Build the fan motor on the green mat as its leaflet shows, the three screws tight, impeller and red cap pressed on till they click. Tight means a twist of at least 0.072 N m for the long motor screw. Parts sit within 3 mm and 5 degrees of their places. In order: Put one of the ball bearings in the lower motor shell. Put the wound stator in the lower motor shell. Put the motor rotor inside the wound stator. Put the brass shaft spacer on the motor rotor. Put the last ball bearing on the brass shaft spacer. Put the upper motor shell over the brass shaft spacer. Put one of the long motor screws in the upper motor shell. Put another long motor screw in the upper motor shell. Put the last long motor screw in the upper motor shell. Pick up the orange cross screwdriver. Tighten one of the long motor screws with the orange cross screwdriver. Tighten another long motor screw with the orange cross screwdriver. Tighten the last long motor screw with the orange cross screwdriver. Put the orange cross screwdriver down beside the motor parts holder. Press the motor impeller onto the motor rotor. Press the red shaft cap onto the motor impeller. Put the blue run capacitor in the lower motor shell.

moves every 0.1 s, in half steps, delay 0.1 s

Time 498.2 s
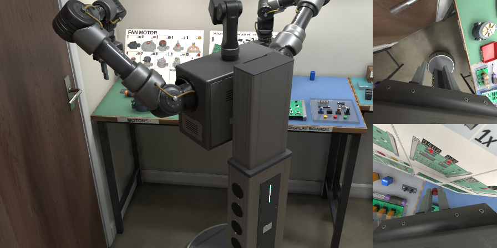C531 R583708732501600499591499542015e632614698 L419669626500600500573500569039e410594564

R452518517
R479520511
R494508506502498501500
R502500501502498501500
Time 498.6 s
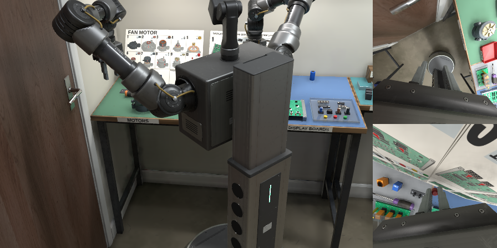C531 R574711735500600499590500543015e621612704 L419669627500600500573500569039e410594564

hold
hold
B500500503
B500500511
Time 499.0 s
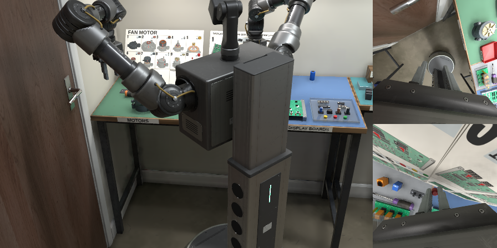C531 R575710735500600500590500544015e621612704 L419669626500600500573500569039e410594564

B500500523
R497500501 B500500536
R496498500 L496500495 B500500548
R496498500 B500500558
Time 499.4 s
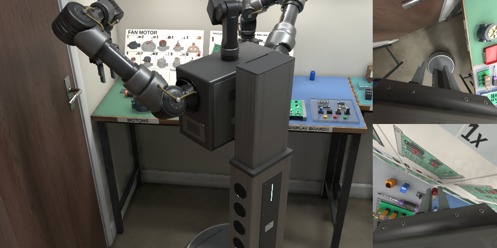C531 R563711737500600500586500551015e614612709 L416669618500600500567500574039e412594556

R497498498 B500500567
B500500573
R498500499 L501500498 B500500579
B500500582
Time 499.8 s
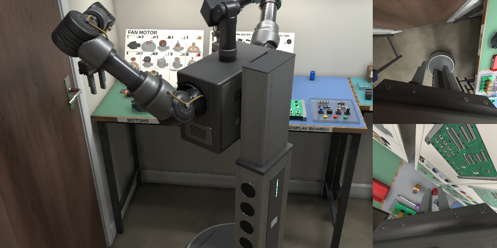C531 R532710739500600500575500566015e589612720 L412669593500600500552500586039e418594533

B500500581
B500500580
B500500577
B500500570
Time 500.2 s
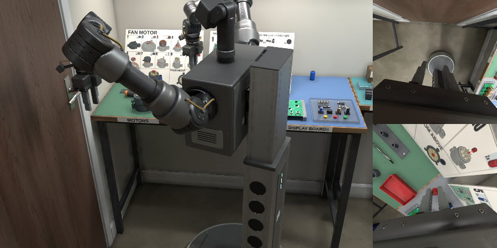C531 R495710733500600500557500582015e555612728 L412669563500600500530500595039e433594506

B500500563
B500500553
R502500501 B500500544
R503500502 B500500532
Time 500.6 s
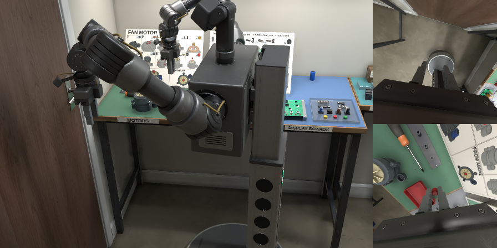C531 R470710723500600500542500591015e527612729 L417669541500600500514500599039e448594488

L501500503 B500500519
R503500502
L500500504
hold
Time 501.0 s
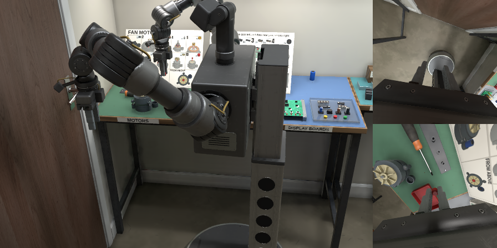C531 R463710720500600500538500593015e518612728 L420669535500600500509500600039e455594482

R502500501
hold
hold
hold
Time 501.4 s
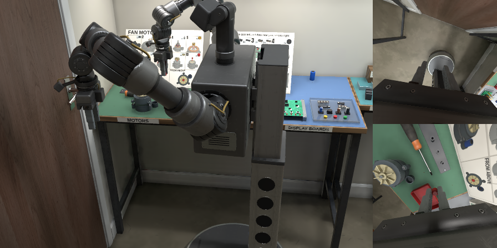C531 R464710720500600500538500593015e519612728 L419669536500600500509500600039e454594483

R490478489
R477462476500498500500
R451468451500494500500
R429492428500492500500
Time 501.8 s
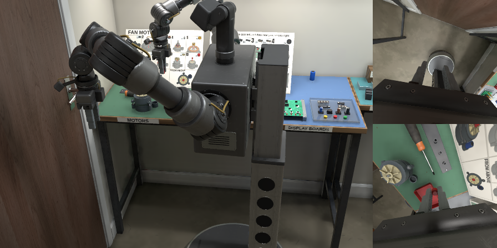C531 R461706717500600500537500593015e518609726 L420669536500600500509500600039e454594483

R415508417500492500500e404506469
R413514416500492500500e407528480
R421522423499494502500e411546488
R435530434499494502500e422538482
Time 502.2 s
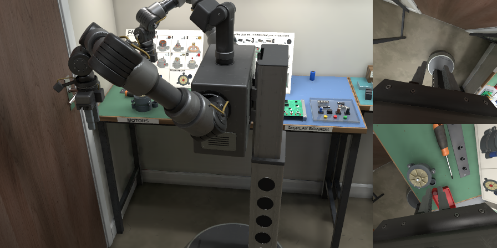C531 R445707701501600501532499595015e501609720 L419669536500600500509500600039e454594483

R460530459e447528486
R483526482
R497518498
R501512503
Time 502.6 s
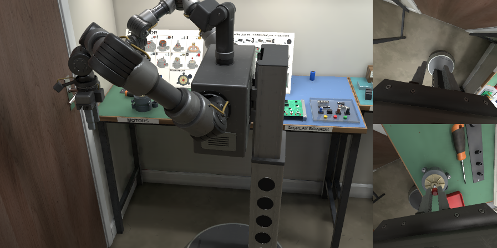C531 R438713694500600501530499595015e489615717 L419669536500600500509500600039e454594483

R502508501
R501506498
hold
R499502502
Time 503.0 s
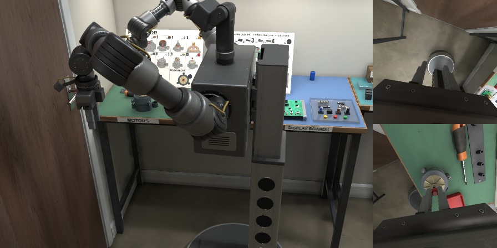C531 R438715694500600500530500595015e488616717 L419669536500600500509500600039e454594483

hold
hold
hold
hold
R497510498
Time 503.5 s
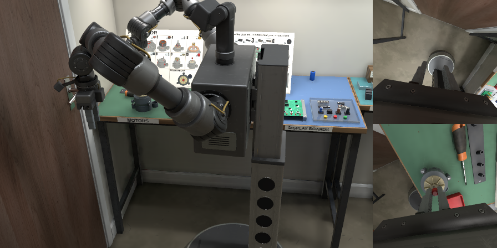C531 R438715695500600500530500595015e488617717 L419669536500600500509500600039e454594483

R494520499
R496524500
R499520502
R502516501
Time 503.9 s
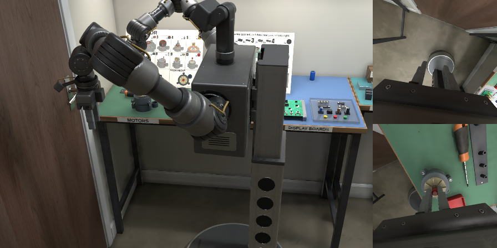C531 R437717694500600500530500595015e487618717 L419669536500600500509500600039e454594483

R500510500
R500510500
hold
R500506500
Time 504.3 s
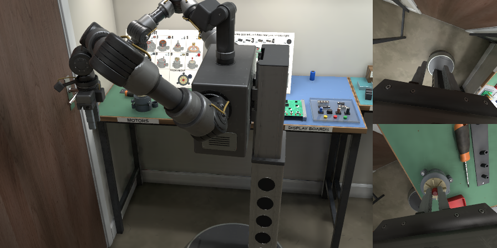C531 R437719694500600501530500595015e486619717 L420669536500600500509500600039e454594483

R500502500
R500500500
R500496500
hold
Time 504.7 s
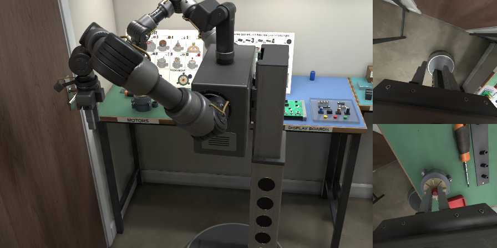C531 R437719694500600500530500595015e486619717 L419669536500600500509500600039e454594483

hold
R499496497500500500515
R499496497500500500510
hold
hold
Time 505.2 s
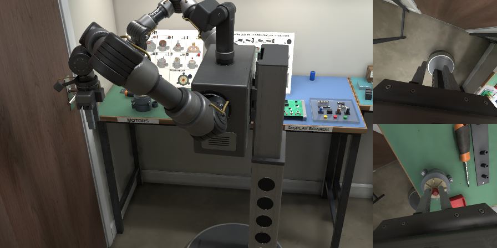C531 R437718694500600500530500595029e486618717 L419669536500600500509500600039e454594483

hold
hold
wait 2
R500484500500500500517
R502468504
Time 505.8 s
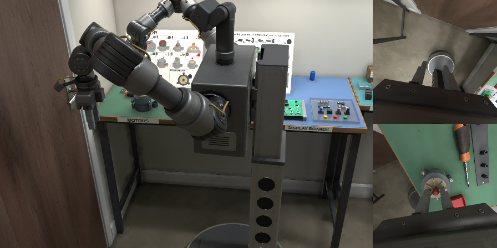C531 R437718694500600500530500595025e486618717 L419669536500600500509500600039e454594483

R515450521500510500500
R535446543500520500500
R554456564500528500500
R567472579500532500500
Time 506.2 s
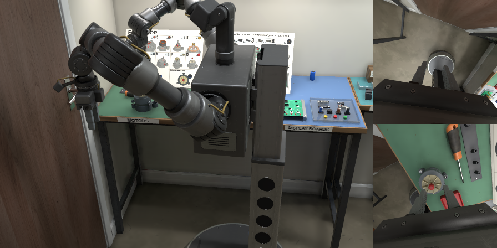C531 R440710698500600500536500593042e493614719 L419669536500600500509500600039e454594483

R574482586500536500500
R571488579500534500500
R553506559500526500500
R531522533501514498500
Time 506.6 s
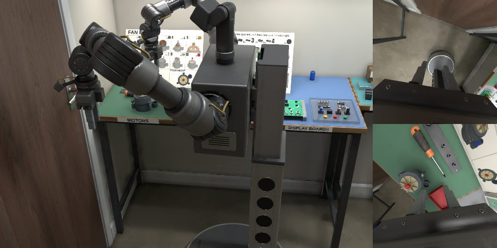C531 R453705713499600500556501583042e511616728 L419669536500600500509500600039e454594483

R512522515501506498500
R502510504501502498500
hold
hold
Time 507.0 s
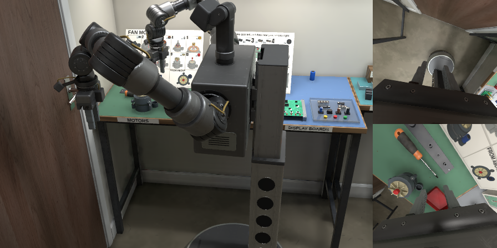C531 R457709718500600500562500579042e514619731 L419669536500600500509500600039e454594483

hold
hold
B500500497
B500500489
